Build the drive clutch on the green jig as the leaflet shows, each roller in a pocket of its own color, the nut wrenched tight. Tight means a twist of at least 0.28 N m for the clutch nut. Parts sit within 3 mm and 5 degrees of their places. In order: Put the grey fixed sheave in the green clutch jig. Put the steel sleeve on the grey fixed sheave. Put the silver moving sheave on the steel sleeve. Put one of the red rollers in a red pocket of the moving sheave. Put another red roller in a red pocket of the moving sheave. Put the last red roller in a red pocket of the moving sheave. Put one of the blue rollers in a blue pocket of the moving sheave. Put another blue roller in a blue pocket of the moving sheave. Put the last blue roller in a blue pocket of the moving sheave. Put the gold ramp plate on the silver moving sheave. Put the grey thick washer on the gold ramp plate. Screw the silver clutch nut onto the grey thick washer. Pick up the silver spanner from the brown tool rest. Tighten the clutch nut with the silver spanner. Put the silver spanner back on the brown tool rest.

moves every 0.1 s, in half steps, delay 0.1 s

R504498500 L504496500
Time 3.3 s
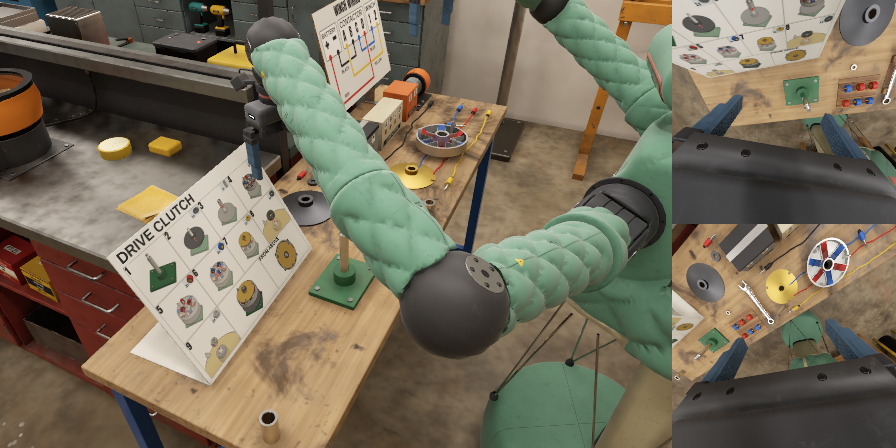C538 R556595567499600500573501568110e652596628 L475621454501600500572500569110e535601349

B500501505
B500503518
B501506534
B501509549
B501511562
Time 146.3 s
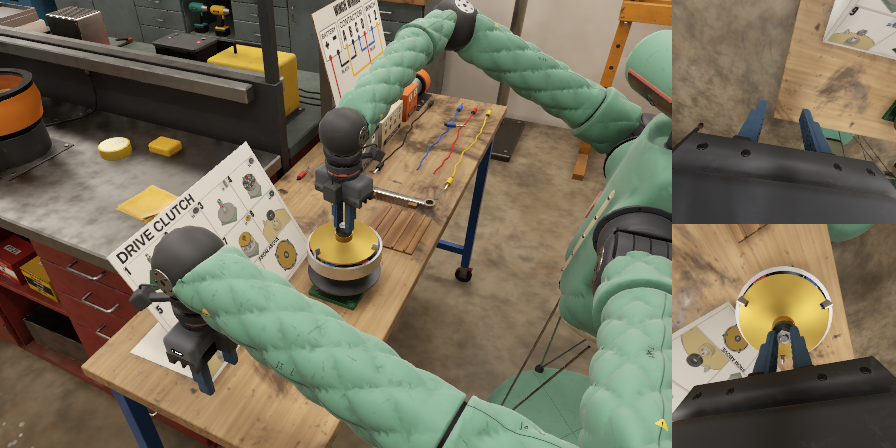C538 R502661458499600501572501430018e572589564 L457654363501600500542499591046e565616300

R504498502501608498500
R504498502500610500500
R504498502502608501500
R504498502502608501500
R504498502500608500500e515456450
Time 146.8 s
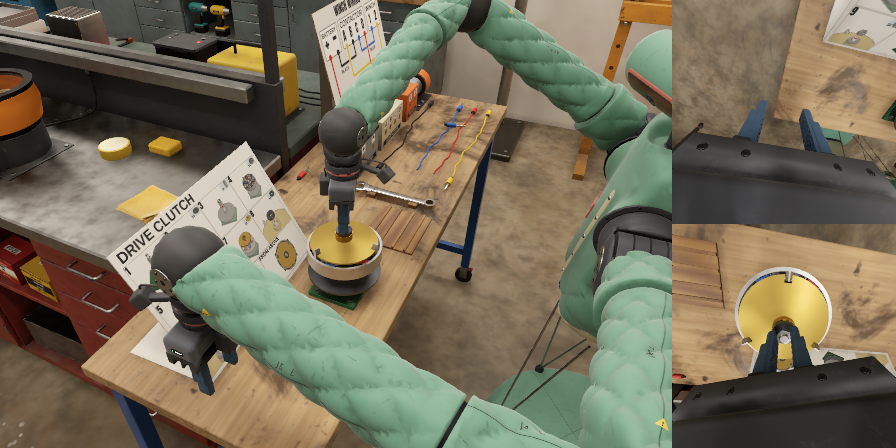C538 R502661459500600500482500402018e578577558 L457654363501600500542499591046e565616300

R504498502500610500500
R504498502501610498500
R504498502503608499500
R504498502503608499500
R504498502502608501500
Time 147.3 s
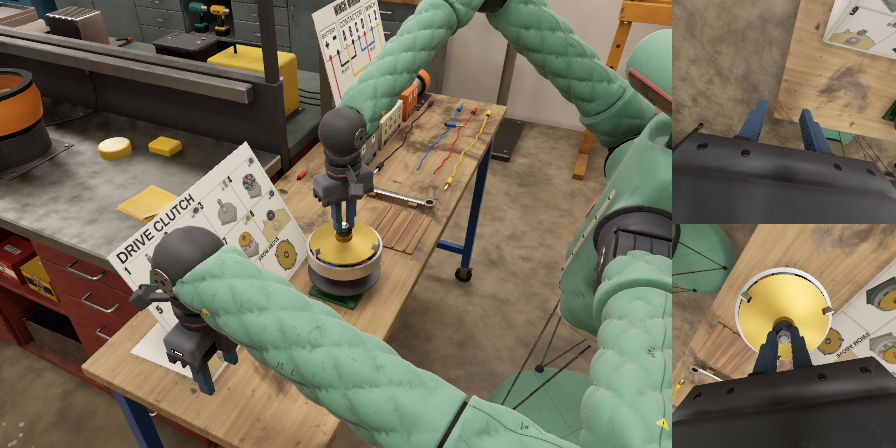C538 R503661459501600499408501460018e585563546 L457654363501600500542499591046e565616300

R504498502500610500500
R504498502500608500500
R502498501502600501500
R502498501502566501500
R502498501500528500500
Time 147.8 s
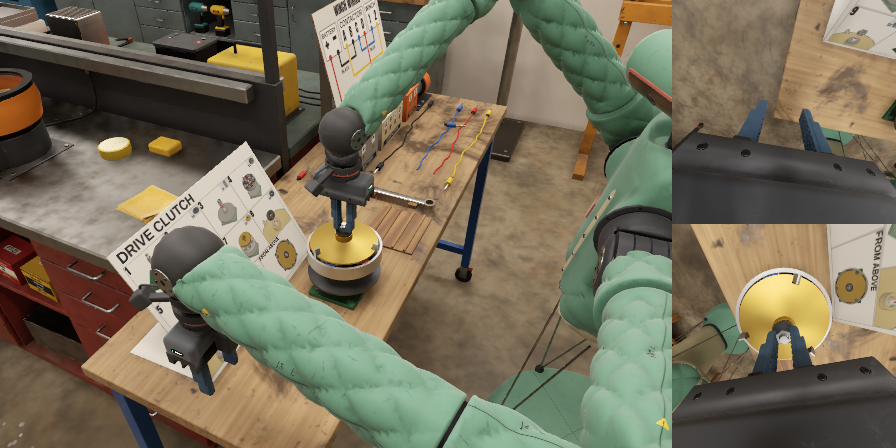C538 R503661458501600499414501552018e593552531 L457654363501600500542500591046e565616300

R502498501500506500500
hold
R502498501500502500515
R502498501500502500512
hold
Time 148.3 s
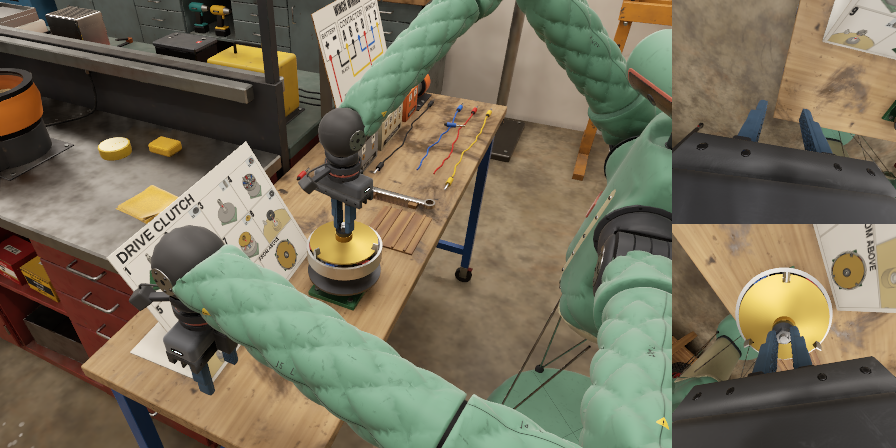C538 R503661458501600499421501561019e594550528 L457654363501600500542500591046e565616300

hold
R504494502500498500500
R505480503502492501500
R507468508503486499510
R516472523504476497500
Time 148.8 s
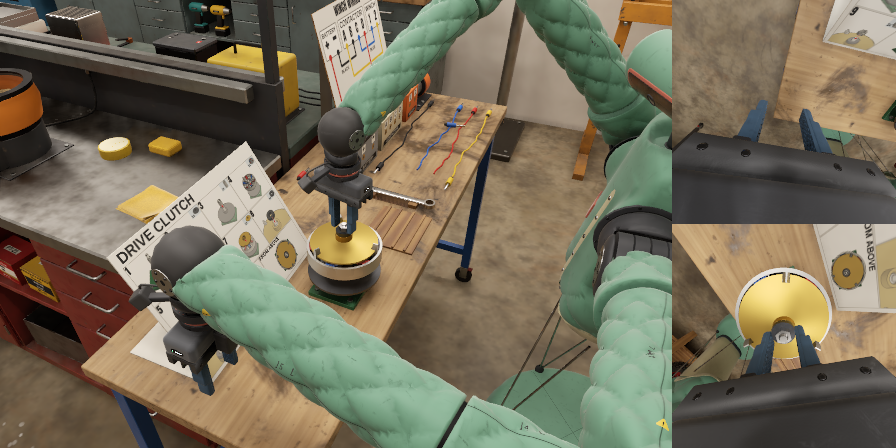C538 R503660458501600500420501560030e595550528 L457654363501600500542499591046e565616300

R522488542506468496500
R527504559509462495500
R529516565509462495500
R531522566509462495500
R532522567510462498500
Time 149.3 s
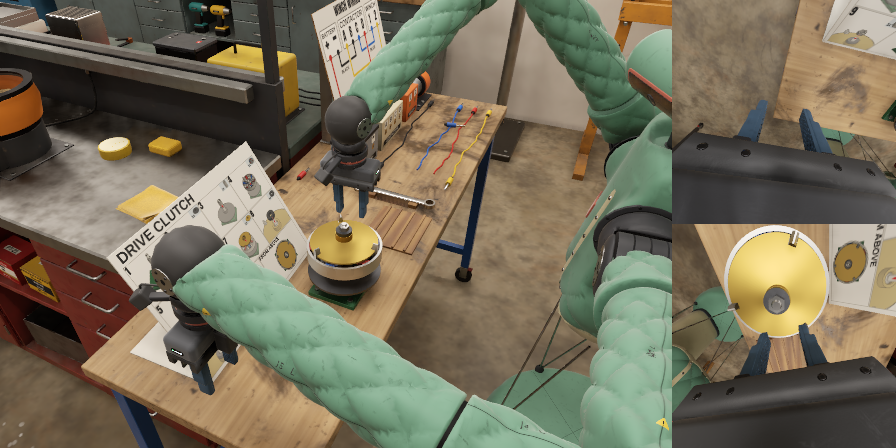C538 R508659470503600506407501536040e597549538 L457654363501600500542500591046e565616300

R530520568510462498500
R530520568510462498500
R530522568510462498500
R531522566511462501500e506504529
R529522565511462501500e507502528
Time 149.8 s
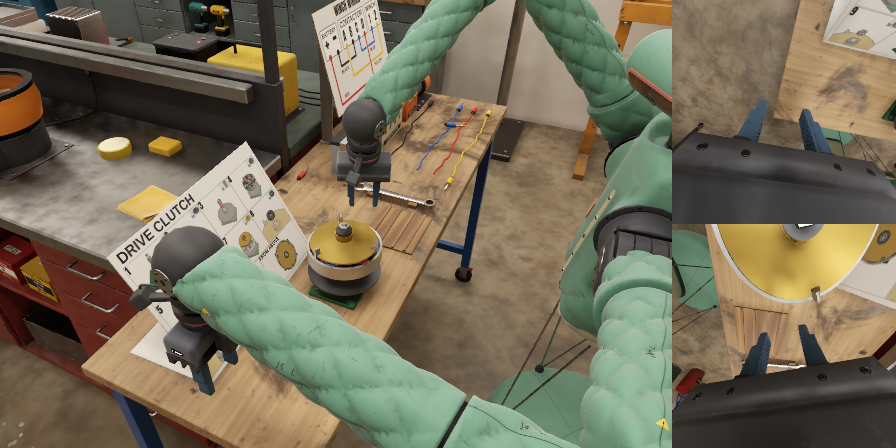C538 R515665487502599515400501502040e600549550 L457654363501600500542499591046e565616300

R530520563510462503500
R530520563510462503500
R529520565510462503500
R529518565510462503500
R527518564507462503500
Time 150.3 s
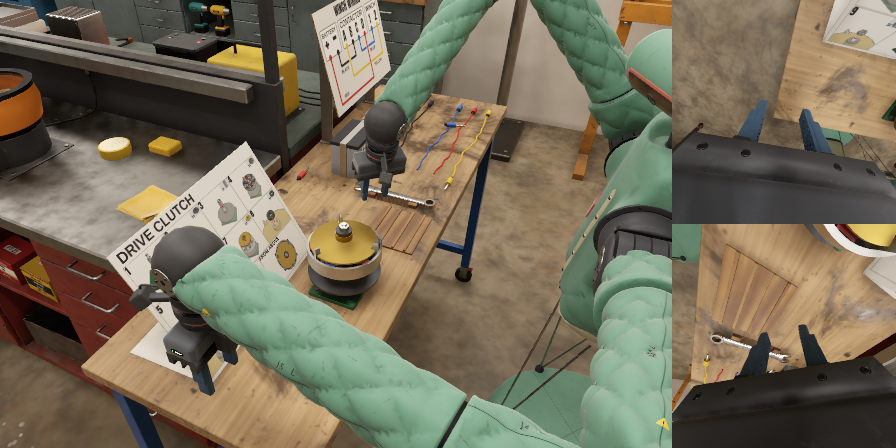C538 R522672504493597523405501468040e606548561 L457654363501600500542499591046e565616300

R527520564509462504500
R528522562509464504500
R528520562508462506500e516514554
R528518562506462505500e516534583
R529520565506462505500e517548599
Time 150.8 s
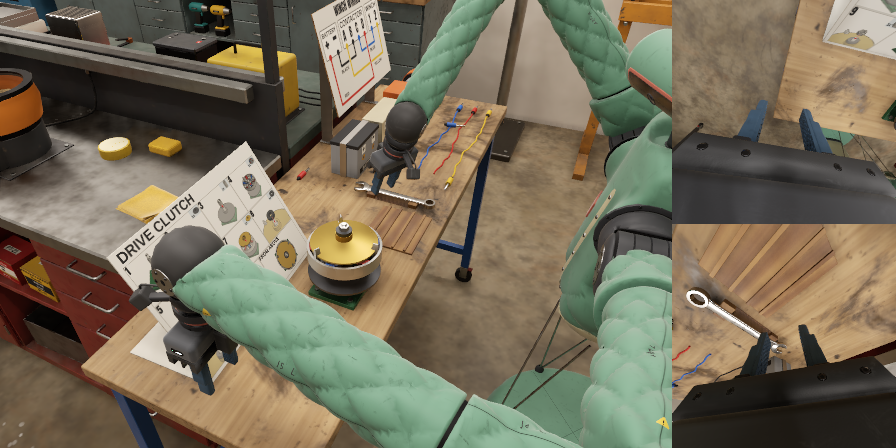C538 R528677520481595526421501438040e614548574 L457654363501600500542499591046e565616300

R529522565505462507500e518566615
R526518561506462510500e524580627
R525516559505466507500e528576613
R521512548504472506500e525566587
R515508534504478506500e519560571
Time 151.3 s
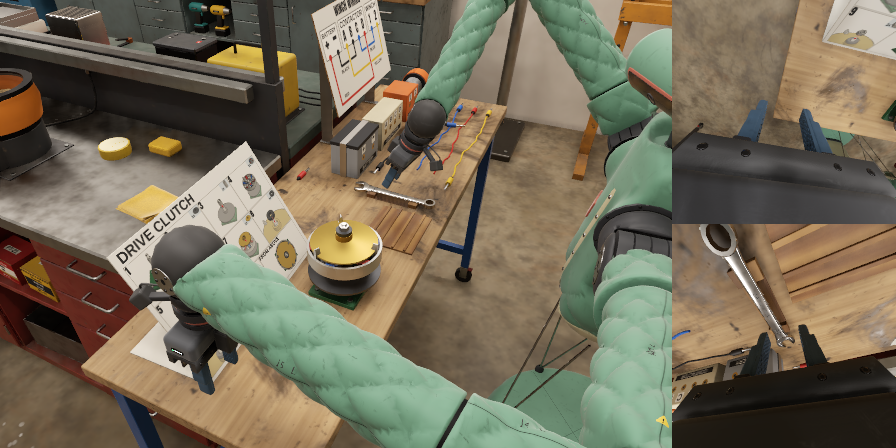C538 R534683536467592522447501415040e623564604 L457654364501600500542500591046e565616299

R509504518503488504500e505544540
hold
hold
hold
R504518500
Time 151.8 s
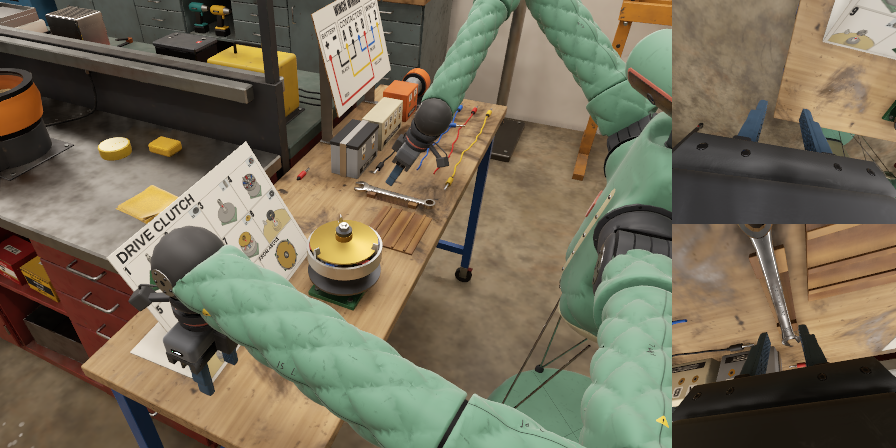C538 R535684541463591520456501410040e627571614 L457654363501600500542499591046e565617299

R504536502
R504548502
R502546501e463546513
R504540500e466560526
R504530502e473552520
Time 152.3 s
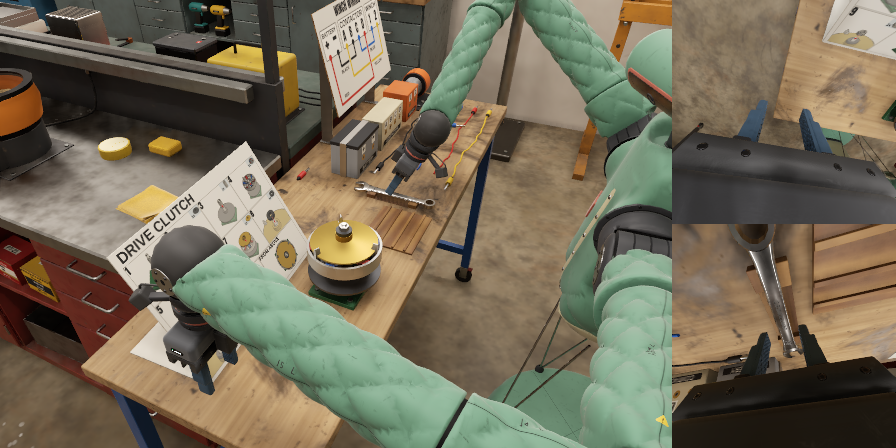C538 R535693541463591520456501410040e622577616 L457654363501600500542499591046e565616300

R502514501
R503504499
hold
R502498501500500500460
hold
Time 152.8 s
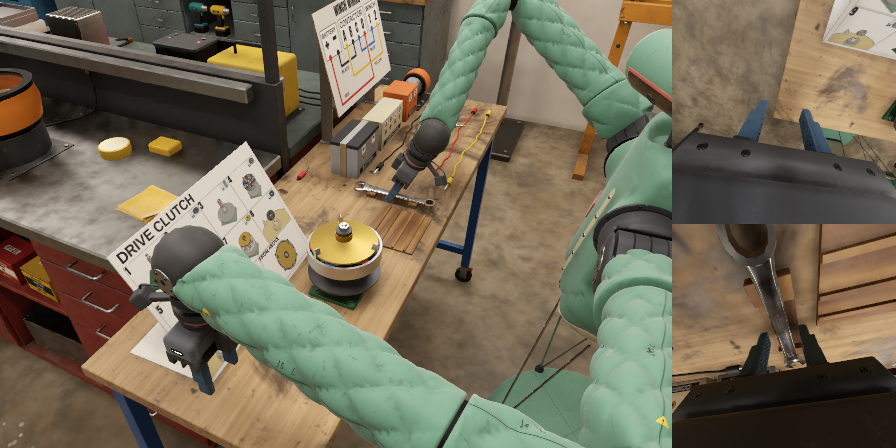C538 R536697541463591520456501410040e620583619 L457654363501600500542499591046e565617299

hold
hold
hold
hold
R504474500
R503448499500496500500
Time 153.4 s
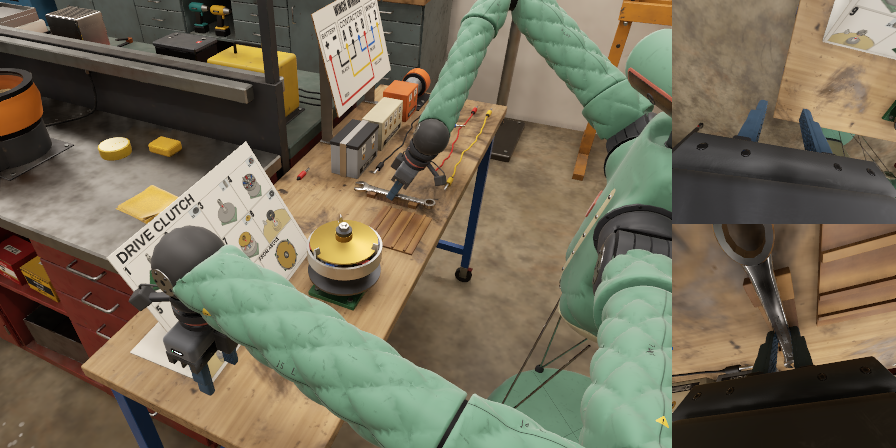C538 R535698541463591520455501410019e620583619 L457654363501600500542499591046e565617299

R501430494500484500500e530476501
R500424487500470500500e533478505
R498428477499464502500e527484504
R498438468499464502500e514490502
R495444455500462500500e501492494
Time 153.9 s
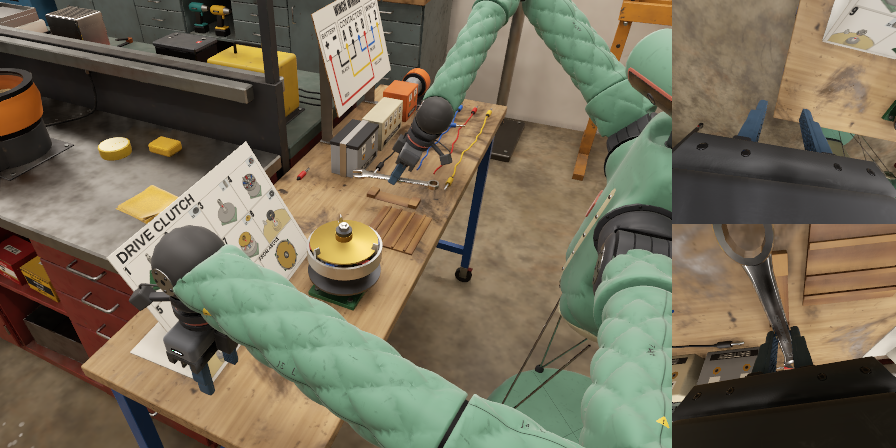C538 R535682538460591513472501404019e629577620 L457653363501600500542499591046e565617299

R491450445500462500500e488494488
R489458430500462500500e471498482
R489468421499462502500e458502476
R487474421497464501500e452504475
R487474421498464499500e450506474
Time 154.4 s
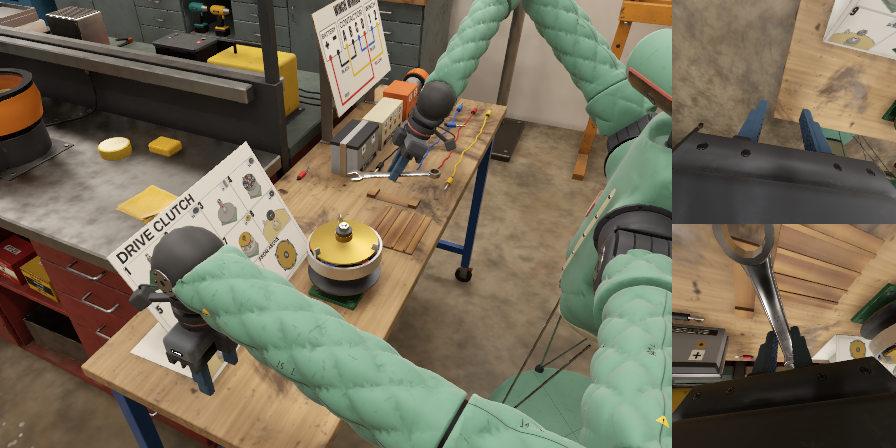C538 R532671522458591499506502400019e627575617 L457654363501600500542499591046e565617299

R489470421500464500500e450508474
R488472419499462502500e447512472
R488472419499462502500e447514472
R488472419499462502500e444516469
R491470418498464499500e442520468
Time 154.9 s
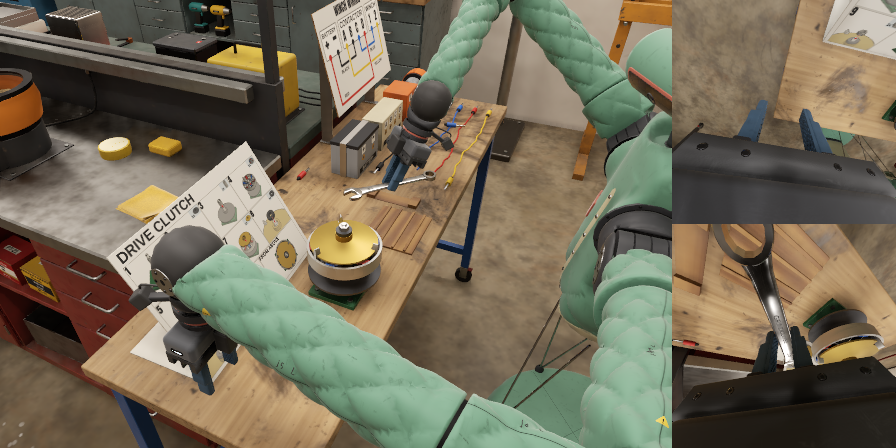C538 R528665501461591485538502408019e616576610 L457654363501600500542500591046e565616299

R490472424498466499500e444522469
R493476437500470500500e449520471
R494482453499478502500e459518478
R499488475
R501494494497496501500
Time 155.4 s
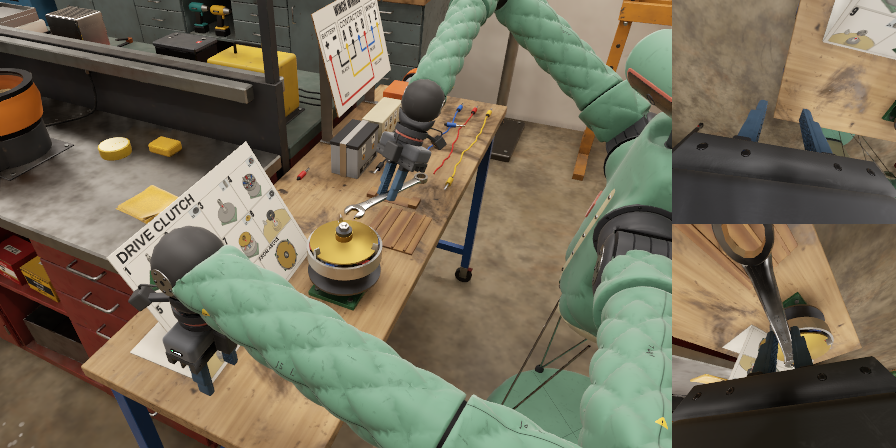C538 R525659482467591475562501422019e605578603 L457654363501600500542499591046e565616300

hold
R504496502500500500500
R503498499
R498506495
R494512490
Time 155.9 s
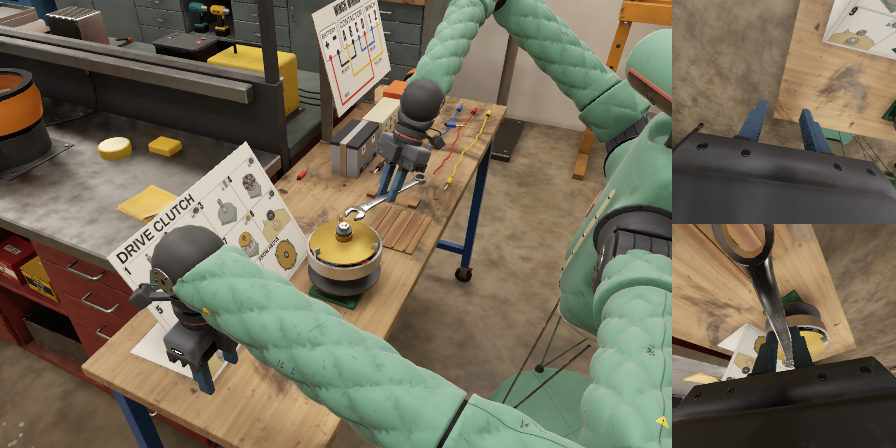C538 R525659481467591474564501423019e604579603 L457654363501600500542500591046e565616299

R491510487
R491504482
R491498482
R491496482
R491496482
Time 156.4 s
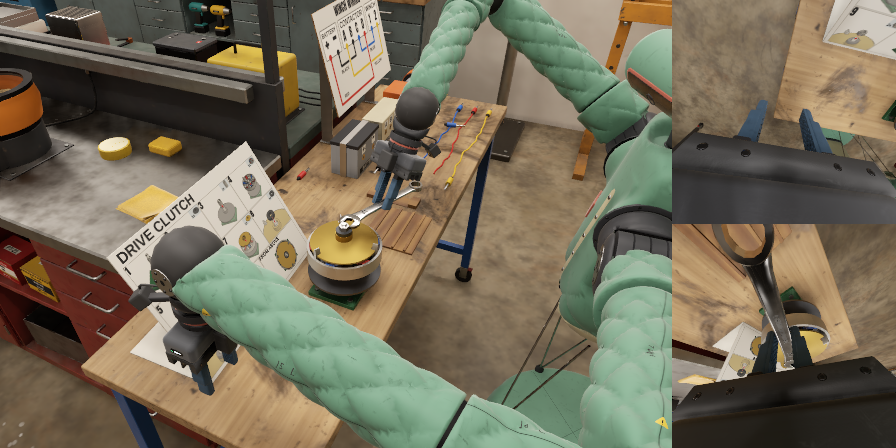C538 R522661477467591474564501423019e600580599 L457654363501600500542499591046e565616299

R490496484
R493494488
hold
hold
hold
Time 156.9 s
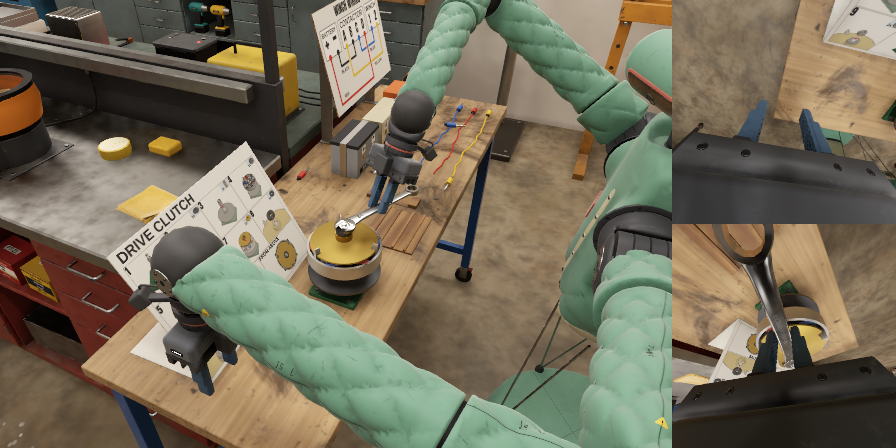C538 R520661474468591474564501423019e597580596 L457654363501600500542499591046e565616300

R507496495499512502500
R513496486499522502500e496468462
R518496480500532500500
R518498476500536500500
R517498473499538502500
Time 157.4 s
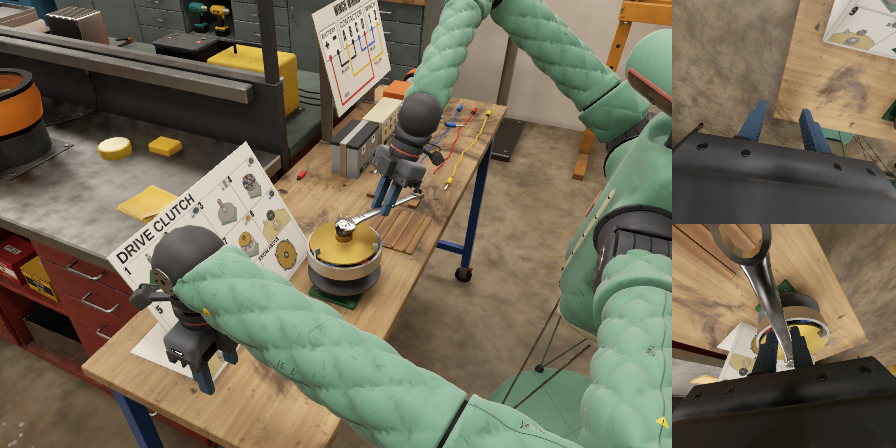C538 R521661472464591479552501415019e598573591 L457654363501600500542499591046e565617299

R518496471500538500500
R517494470498538499500
R515496469497538501500e490462424
R511496468499538502500
R509496467499538502500
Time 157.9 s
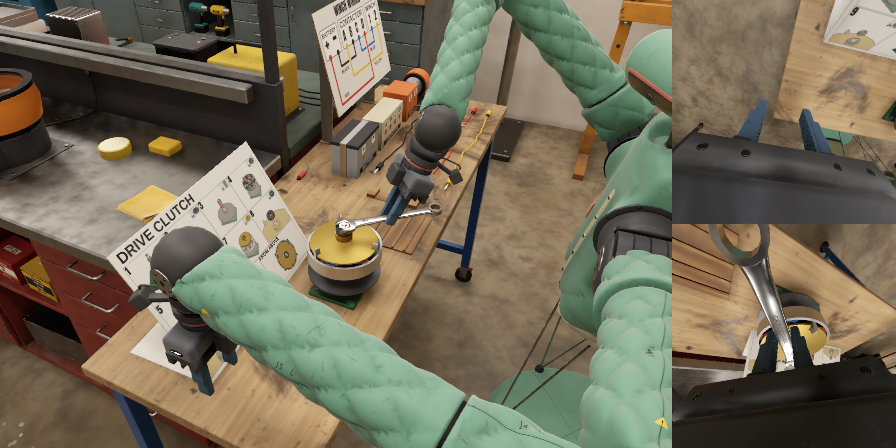C538 R525661465459591493520501402019e599560574 L457654363501600500542499591046e565616300

R505496467497538501500
R502496468497538501500
R500496467497540501500
R499498466499538502500e484488417
R496498467499538502500e484492417
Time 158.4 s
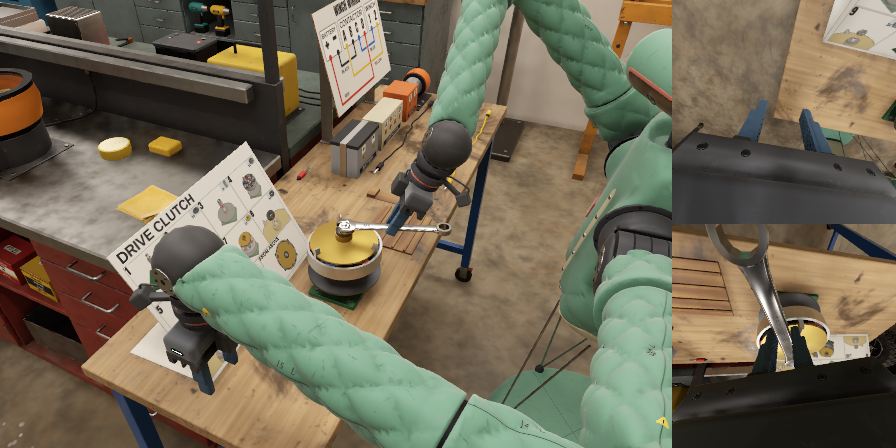C538 R526661457459591507486501401020e598553555 L457654363501600500542500591046e565616300

R494496466499540502500e482496418
R491496467497538501500e480500422
R489498468497538501500
R486498469497538501500
R485498471499538502500
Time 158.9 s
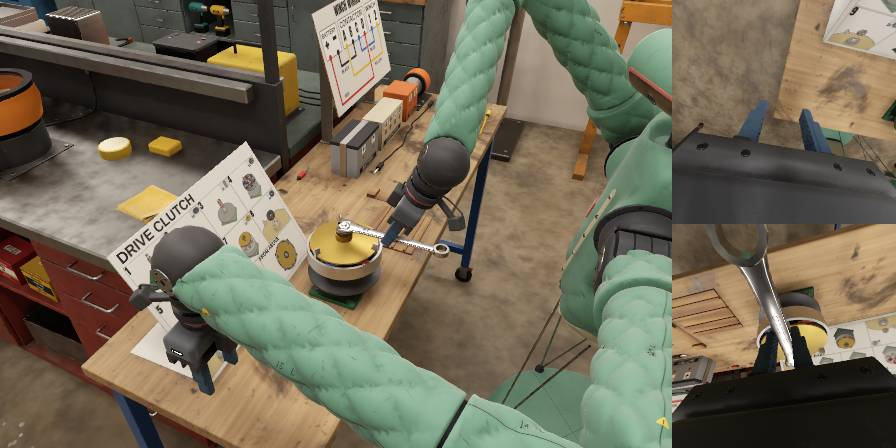C538 R524661449464591521453502412020e597549536 L457654363501600500542500591046e565616300

R483498472497538501500
R480498473497538501500
R479498474498536504500e464534454
R478498476498534504500e450548474
R478498481496532503500e443556488
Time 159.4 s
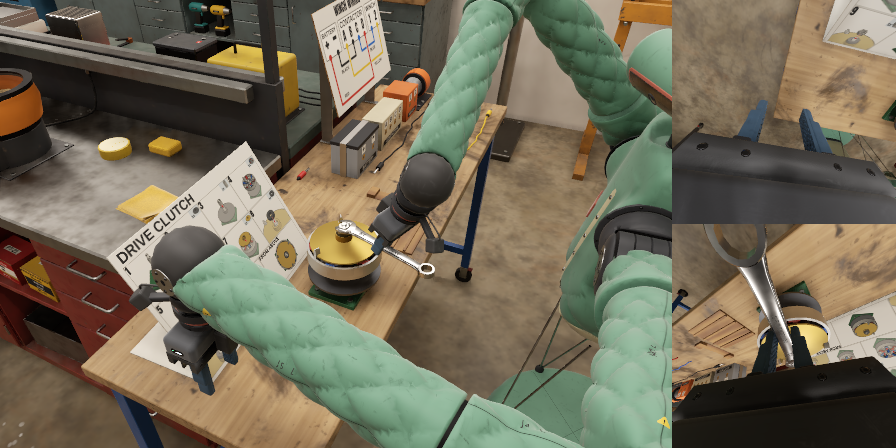C538 R520661443473591532427502431020e593552522 L457654363501600500542500591046e565616300

R479498483497528501500e445556494
R481498484497526501500e456548486
R480498486496526503500e460546487
R482498487496524503500e456550494
R483496490496520503500e464542492
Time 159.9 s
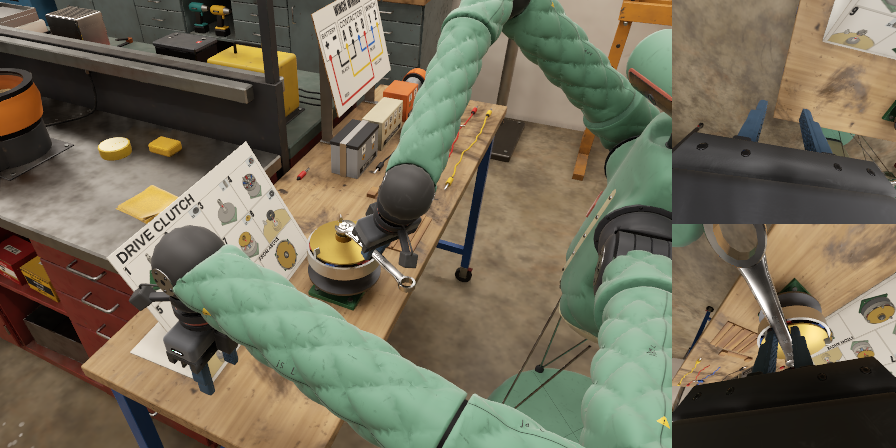C538 R516661439481590538413502452020e583561520 L457654363501600500542500591046e565616300

R488496492497514501500
hold
hold
hold
R504496502496494503500
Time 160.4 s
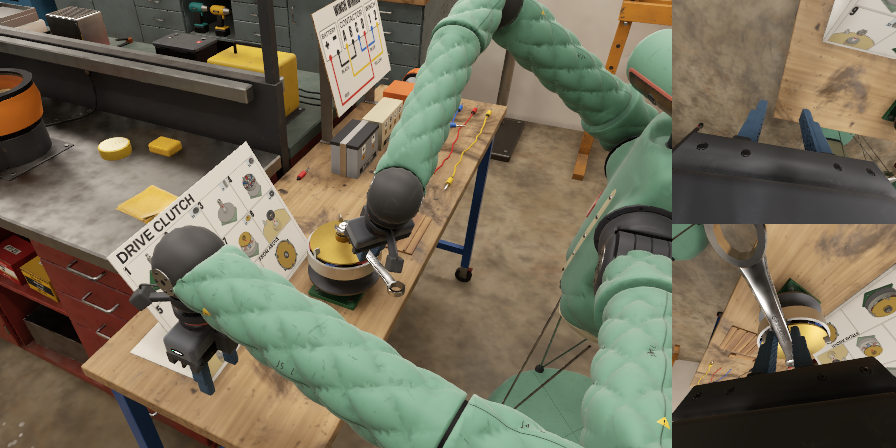C538 R514661438485590540409502460020e580565520 L457654363501600500542499591046e565616300

R510496503496488503500
R518496495497490501500
R525494485500494500500
R526492477
R525490476
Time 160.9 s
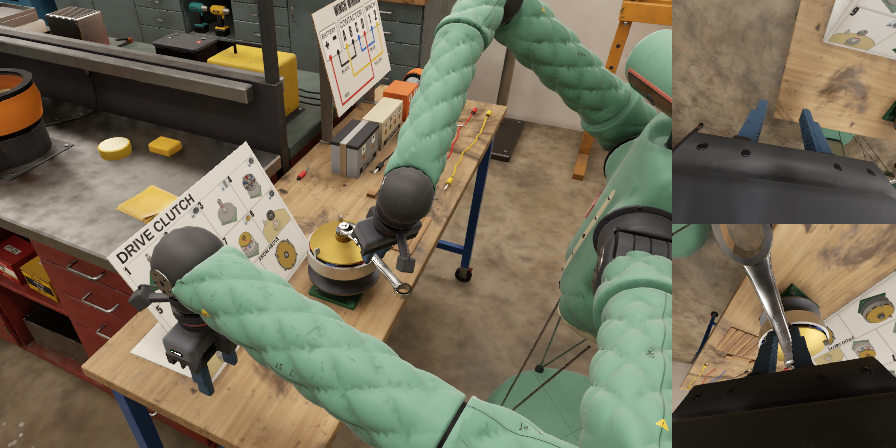C538 R517661436481591538411501454019e581564521 L457654363501600500542499591046e565616300

R516472485500498500500
R509454504500494500500
R510454538500488500500
R517472570500484500500
R518500593500484500500
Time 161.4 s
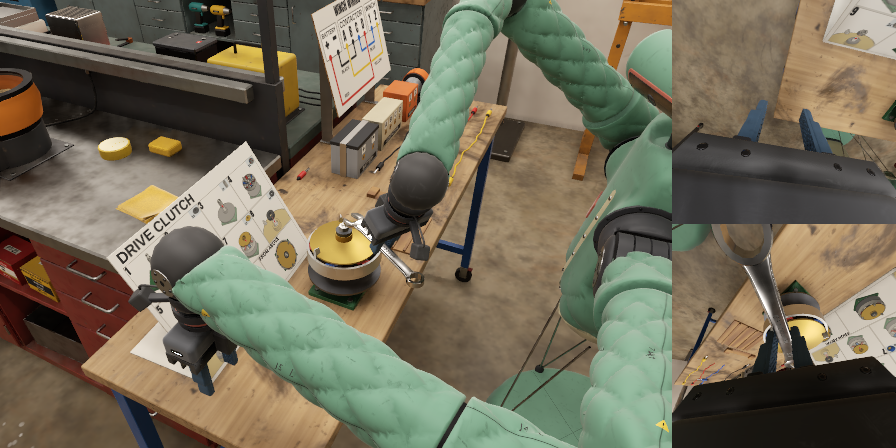C538 R520654438479591537414501449019e584560523 L457654363501600500542499591046e565616300

R519524600500484500500
R518534597500484500500
R519534594500486500500
R519534598500486500500
R519534600500484500500
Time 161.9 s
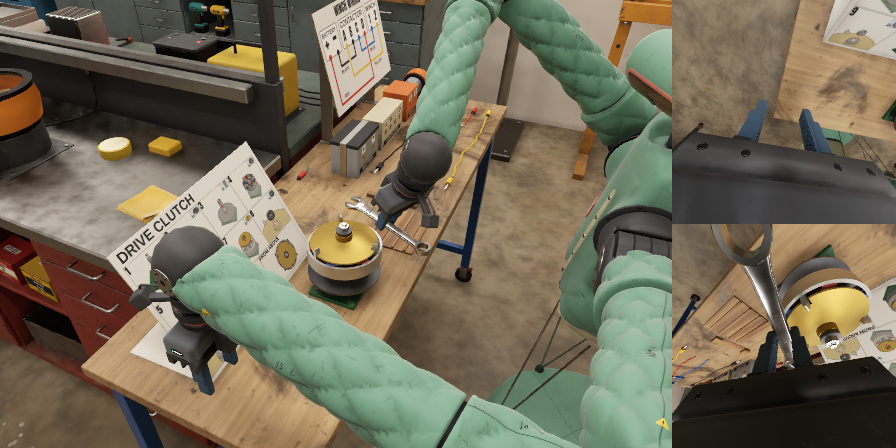C538 R524661463474591533422500437019e589559548 L457654363501600500542499591046e565616300

R518534606500484500500
R518532602500486500500e517518579
R518530597500486500500e522518575
R519528598502486501500
R522530597503486499500
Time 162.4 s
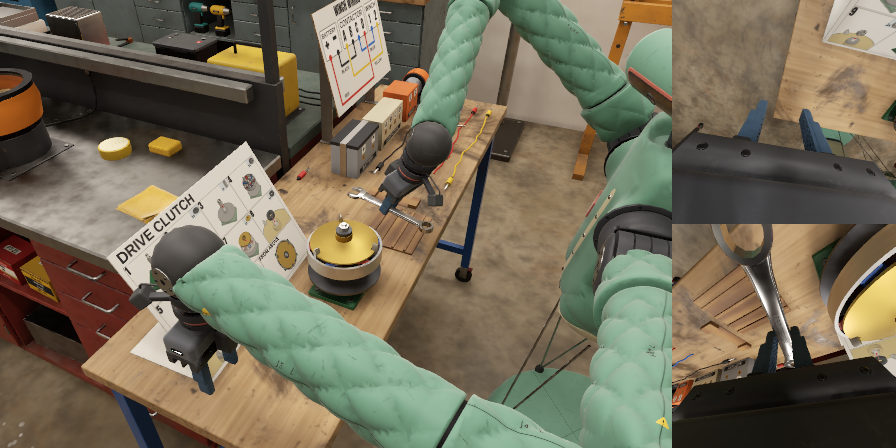C538 R528671490470591528432500427019e596562572 L457654363501600500542499591046e565616300

R521532599501484498500
R520534601500484500500e534534585
R519536604500486500500e540534583
R520532603500486500500e542534580
R518530602500486500500e547538582
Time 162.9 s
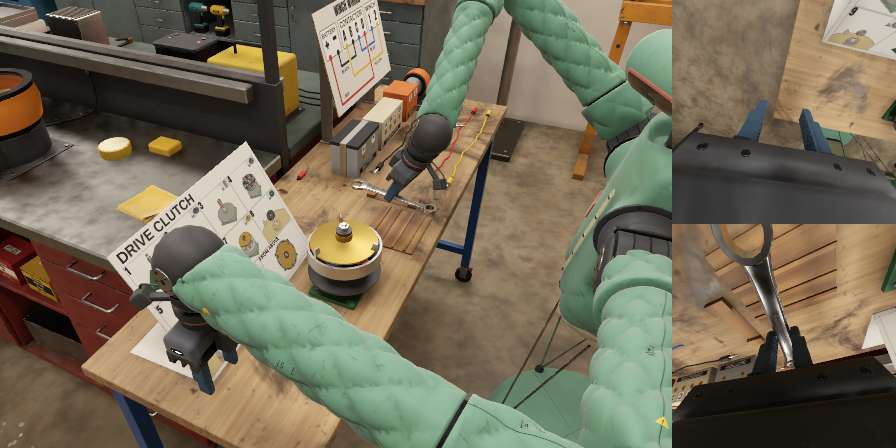C538 R532680516466591525443501418019e607569595 L457654363501600500542499591046e565616299

R519530595502486501500e548540576
R519530589502486501500e547540569
R516522574500488500500e539532557
R512512554500492500500e527524540
R508506530e511516519
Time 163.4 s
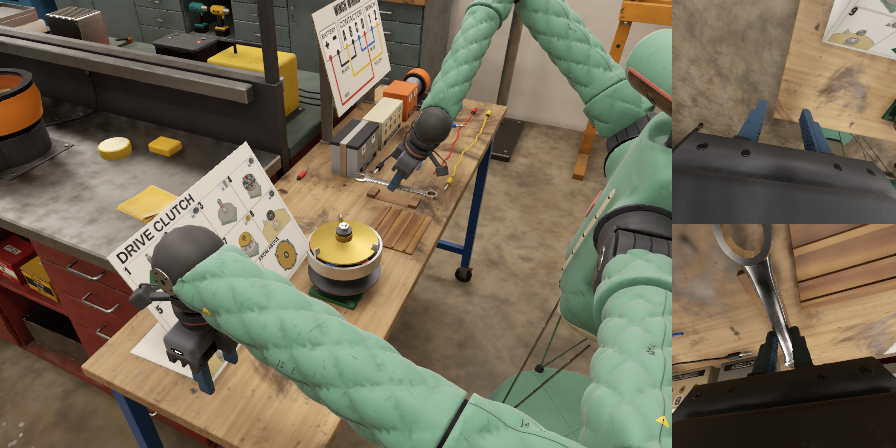C538 R536688538464591520453501412019e621578616 L457653363501600500542500591046e565617299

Re498508504
hold
hold
R502512501
R502526501499498502500
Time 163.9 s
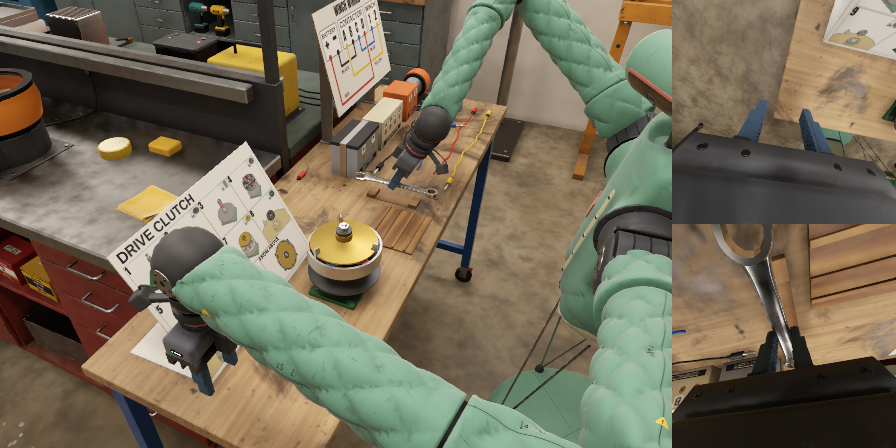C538 R536689541464591520454501411019e624579618 L457654363501600500542499591046e565617299

R502532501
R502526501e473516496
R503524499e474512494
R503518499
R504510500
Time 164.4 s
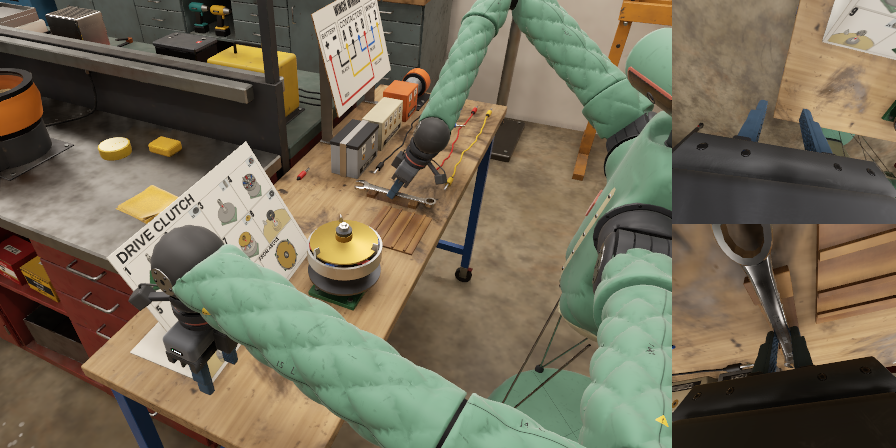C538 R536697541463591520455501411019e620583619 L457654363501600500542499591046e565616299

hold
hold
hold
R504502502501500498521
hold
hold
